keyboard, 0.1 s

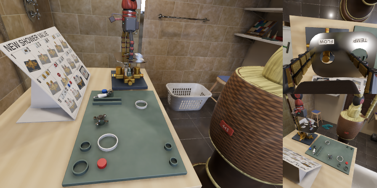R -54 212 757, 1 100 -1, 29 -1 -96, 120. Camera 372, 4 51 86, 100 -8 0

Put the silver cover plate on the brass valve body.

> a1 f2 w14 e2 x8
